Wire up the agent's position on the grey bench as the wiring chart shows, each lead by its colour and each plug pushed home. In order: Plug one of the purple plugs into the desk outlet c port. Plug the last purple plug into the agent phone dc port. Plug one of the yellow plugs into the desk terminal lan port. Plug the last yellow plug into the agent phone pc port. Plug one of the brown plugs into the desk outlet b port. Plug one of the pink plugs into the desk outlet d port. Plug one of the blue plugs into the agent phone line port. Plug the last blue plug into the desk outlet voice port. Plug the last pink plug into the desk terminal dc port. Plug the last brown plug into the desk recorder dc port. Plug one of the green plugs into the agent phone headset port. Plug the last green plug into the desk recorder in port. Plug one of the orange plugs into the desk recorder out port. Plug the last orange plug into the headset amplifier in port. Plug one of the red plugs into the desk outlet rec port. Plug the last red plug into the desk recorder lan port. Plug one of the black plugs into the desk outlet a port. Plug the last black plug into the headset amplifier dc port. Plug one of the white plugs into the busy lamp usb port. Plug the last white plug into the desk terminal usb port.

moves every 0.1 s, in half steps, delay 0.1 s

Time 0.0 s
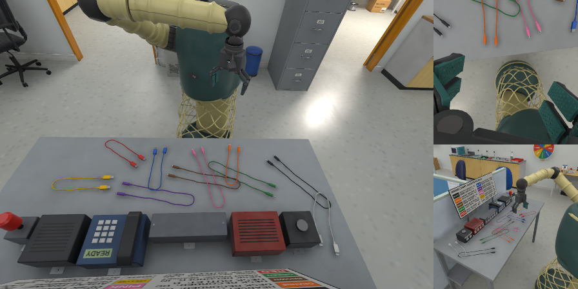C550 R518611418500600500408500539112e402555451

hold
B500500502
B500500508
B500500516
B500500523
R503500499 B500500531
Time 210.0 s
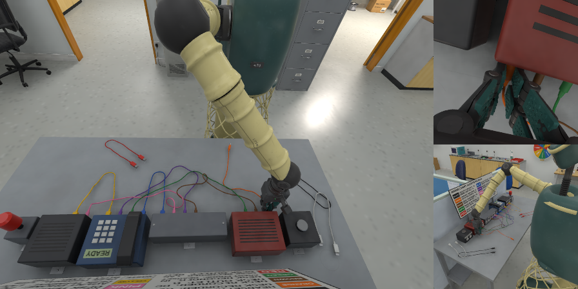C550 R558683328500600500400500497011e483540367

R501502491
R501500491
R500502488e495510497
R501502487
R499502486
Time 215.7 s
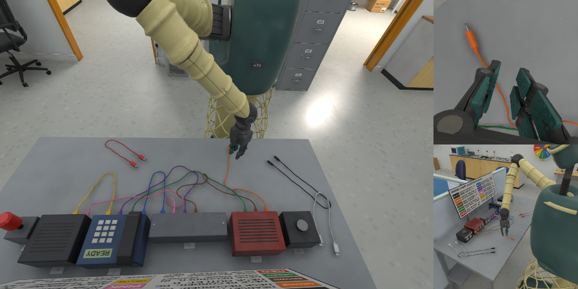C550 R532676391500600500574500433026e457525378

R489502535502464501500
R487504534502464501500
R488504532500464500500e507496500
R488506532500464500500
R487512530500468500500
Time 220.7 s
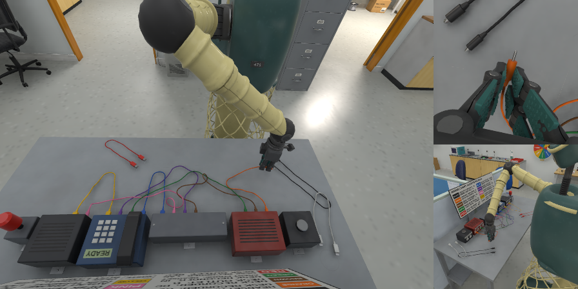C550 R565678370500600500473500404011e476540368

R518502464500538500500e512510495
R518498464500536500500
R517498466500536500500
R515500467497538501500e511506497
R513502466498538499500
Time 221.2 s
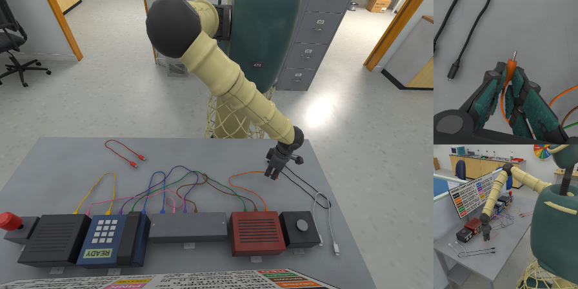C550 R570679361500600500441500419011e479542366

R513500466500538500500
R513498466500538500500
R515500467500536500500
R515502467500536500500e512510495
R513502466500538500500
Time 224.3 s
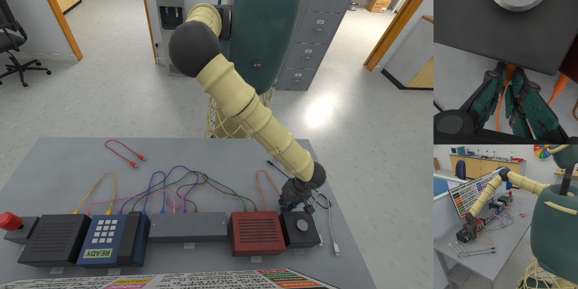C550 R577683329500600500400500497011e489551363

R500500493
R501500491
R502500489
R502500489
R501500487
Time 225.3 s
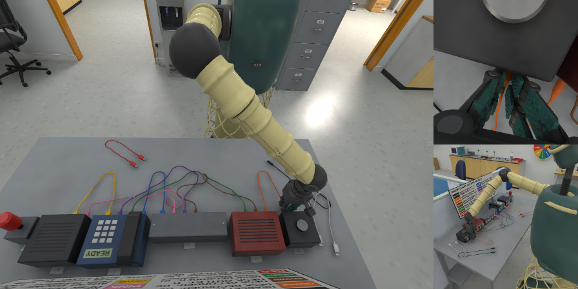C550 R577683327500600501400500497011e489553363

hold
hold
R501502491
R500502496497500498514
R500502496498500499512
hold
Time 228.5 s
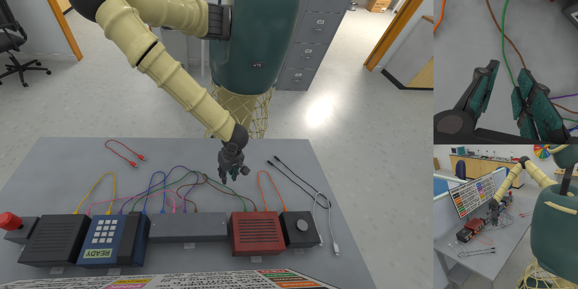C550 R515669354500600500409500459030e428532389

R409498525500486500503
R408500527501486503500e425502561
R410500526501484503500
R410502526500484500500
R410502524500486500503e429510570
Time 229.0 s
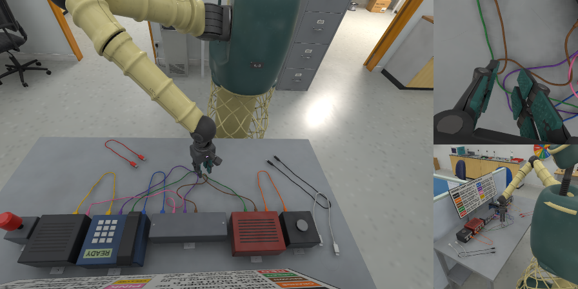C550 R490669361501600500416500446030e407533407

R412502523501486503503
R413500521501484503496e437514572
R414496520501484503500
R411498522502486501500e439522585
R407502524500486500500
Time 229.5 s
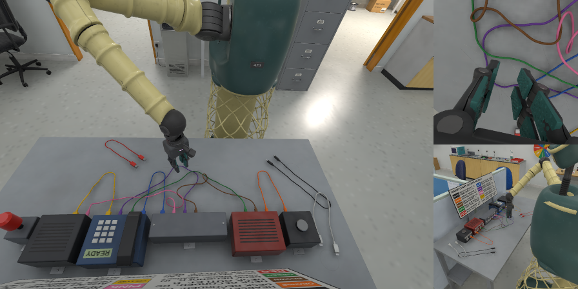C550 R465669367501600500425500434030e388538429

R409506525499486502500e443532589
R410506526501486503500
R413506526501486503504e455540589
R411508525501488503500
R412510523501490503500e460558592
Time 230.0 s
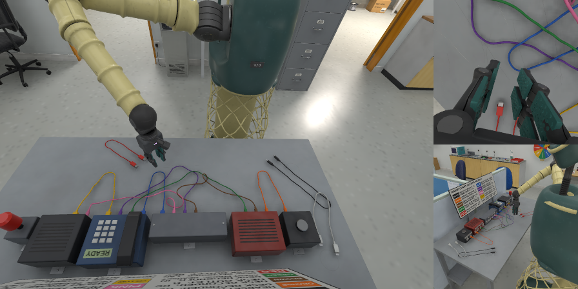C550 R441671374501600500434501425034e374550455

R415512518501490503497
R427514518501492503500
R442514517501494503500e493502540
R446512517501494503500e509446505
R442514517501494503500e518416485
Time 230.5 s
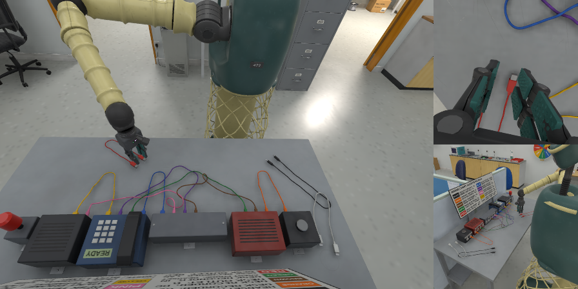C550 R421675380501600500440501420031e369555470

R443524518499496502500e521418475
R458532512499498502500e521442464
R485532503e518470457
R499522497
R501508498e505496487
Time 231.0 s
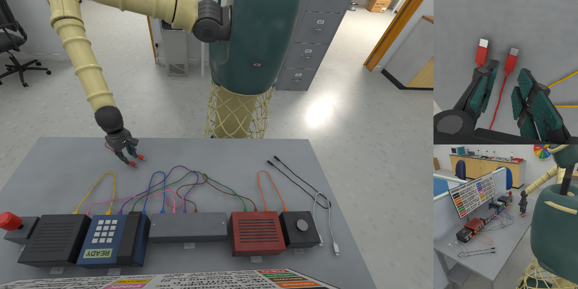C550 R410683382500600500443500418031e374543462

hold
R503498499500498500500
hold
hold
hold
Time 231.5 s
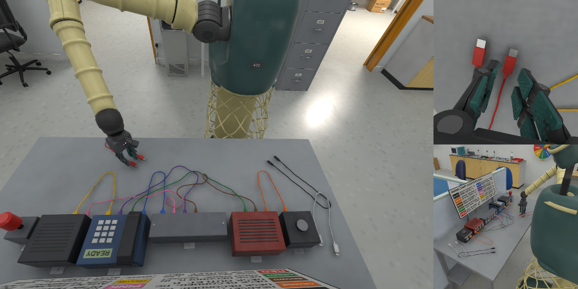C550 R411683382500600500443500418031e374542461

hold
R498500503
hold
R501498503
hold
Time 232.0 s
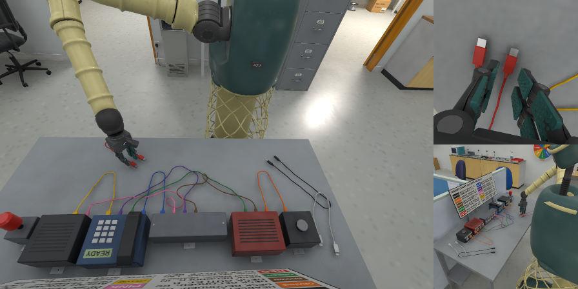C550 R410683382500600500443500418031e374542461

hold
hold
R501504498
R502512497
R502520497
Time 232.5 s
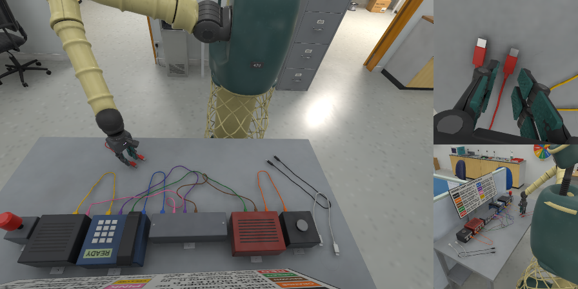C550 R410684382500600500443500418031e374543461

R500526500500498500500
R500522500e495522497
R502514501
R503506499
hold
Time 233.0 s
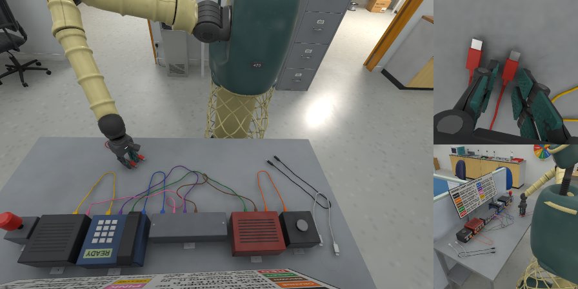C550 R410689382500600500444500417030e373547459

hold
R502500501500500500469
hold
hold
hold
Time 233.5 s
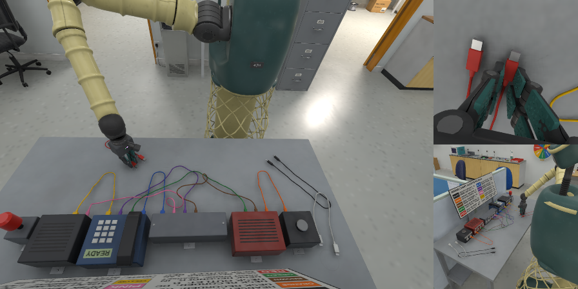C550 R410689382500600500444500417015e373547459

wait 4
R503500499
hold
R503500499
hold
hold
R506488494
R514474487
R525462480e506484490
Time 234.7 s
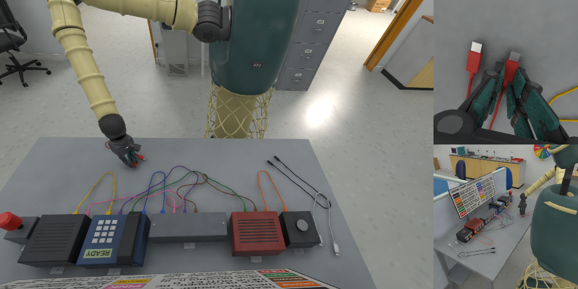C550 R412687380500600500444500417015e374545458

R535458472
R537466464500502500500
R538478459
R538484455501502498500e518492453
R542482453500504500500
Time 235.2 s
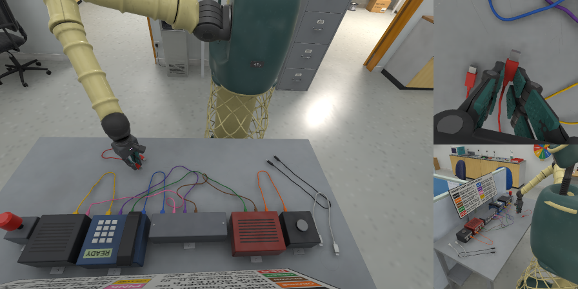C550 R421679371500600501443501418015e378541448

R545482455498504499500e526486448
R549484459498504499500
R553484464500504500500e528486452
R557482466500506500500
R557486466498506499500
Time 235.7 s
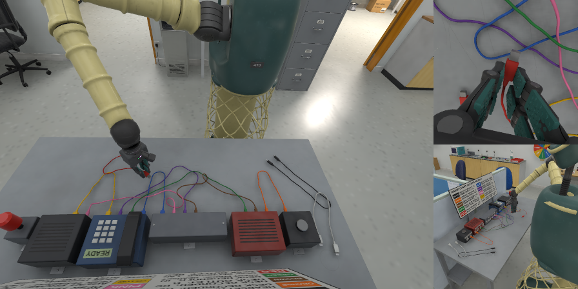C550 R435675360500600501439500421015e387536434

R559490467498506499500
R561494471500508500500e535490448
R562494476500508500500
R561496478499508497500
R560496477499508497500
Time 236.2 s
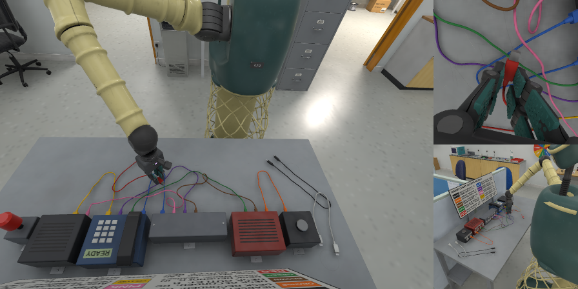C550 R451673352500600500434500425015e397532419

R562496476500508500500e539492453
R561494475500508500500
R560496477500512500500
R559496479498514499500e541492457
R563498479498516499500
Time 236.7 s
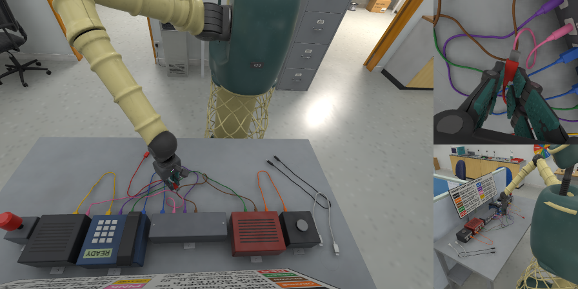C550 R468672345500600500427500432015e409529407

R562500481500518500500e545496459
R563500483500522500500
R560502484500524500500
R560502484498526499500e550494462
R562504485500528500500
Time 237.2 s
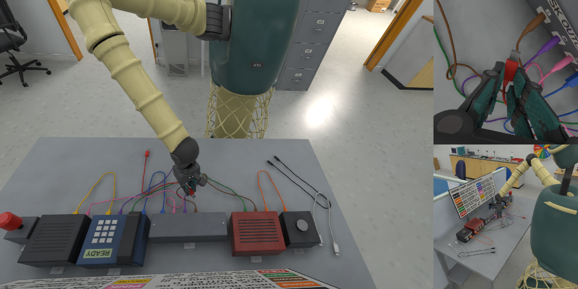C550 R484673341500600500414500449015e423528395

R561504487500530500500
R562502485500530500500e550498466
R562502485498530499500
R560508484498530499500
R554520483500530500500
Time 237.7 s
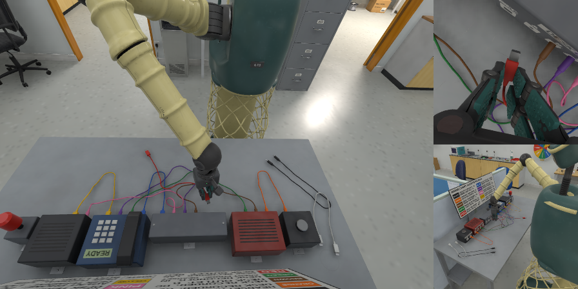C550 R501675337500600500403500476015e439527385

R548530482501530498500
R538534478499526497500e541524469
R525534480498520499500
R515522479500512500500e522522483
R506510478500504500500
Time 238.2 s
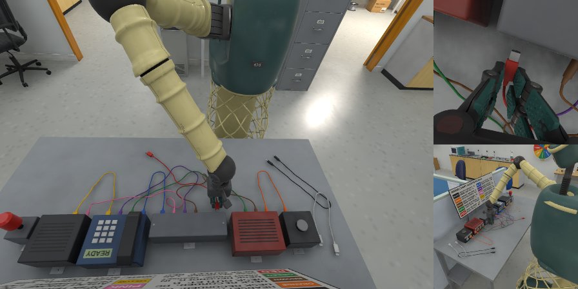C550 R510683331500600501400500497015e450532378

R502500485
R500498496
hold
R500500500
hold
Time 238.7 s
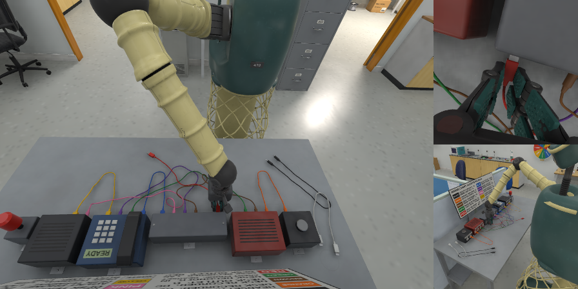C550 R510683329500600500400500497015e450533377

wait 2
R501500498
R502500497
R500498496
R500498496
R501500494
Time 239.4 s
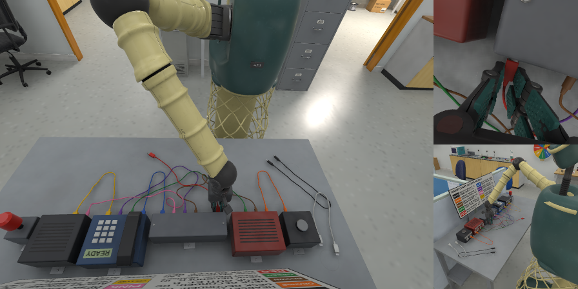C550 R510683328500600501400500497015e450534377

R501500494e498506499
R500500493
hold
R502500497
hold
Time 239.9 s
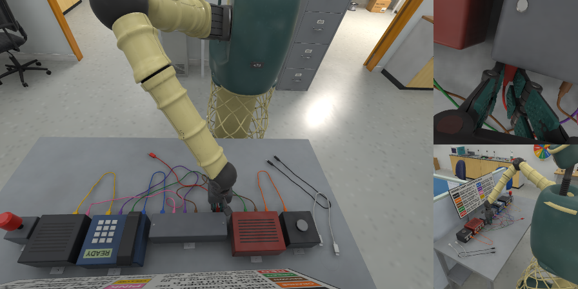C550 R510683327500600501400500497015e449534377

R501500498
hold
R500500496
R501500494
R501500491
R502500489
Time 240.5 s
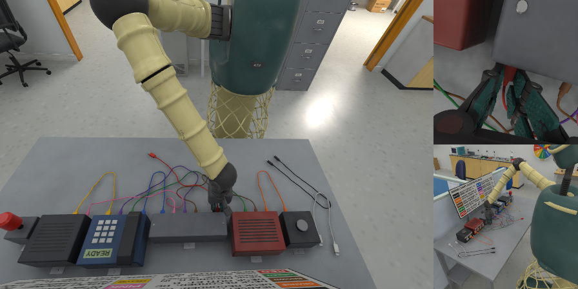C550 R510683327500600501400500497015e449535377

R501500487
R501500487
R501500487
R500500488
R501500487
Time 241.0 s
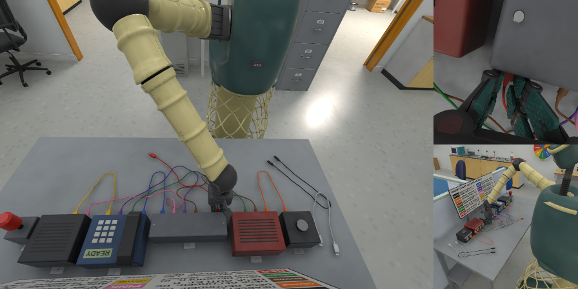C550 R510683325500600501400500497015e449535377

R502500485
R503500483
hold
R503500483496500500500
hold
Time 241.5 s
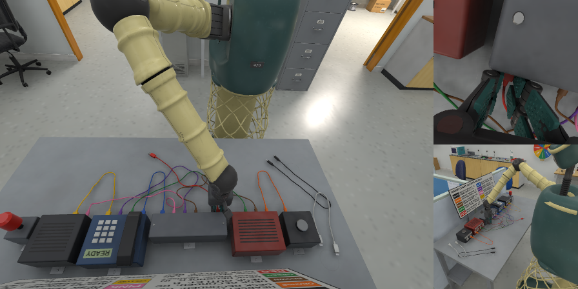C550 R510683325500600502400500497015e450536376

hold
R503500490
R503500495496500500514
R503500495497500501512
R501500498
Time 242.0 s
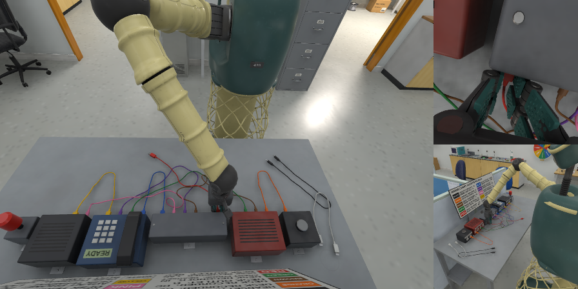C550 R510683325500600501400500497026e451535376

Re492502502
hold
hold
hold
hold
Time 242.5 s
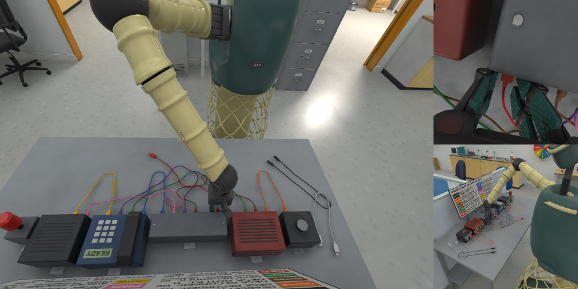C550 R510683325500600500400500497027e450535377

hold
R500482504
R499464509500502500500
R490456524500512500500
R480458542500522500504
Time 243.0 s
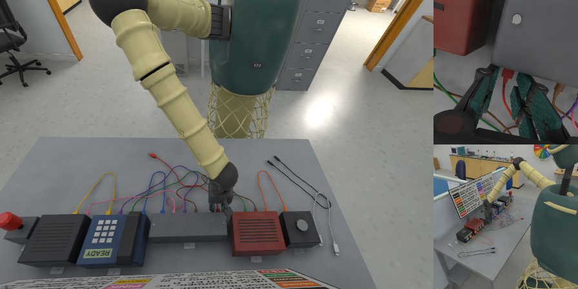C550 R510678326500600500400500499027e448530380

R472462551500530500500e476450533
R469470556500534500500
R464480553500536500500
R464486551502536501500
R459492546502536501500e481472528
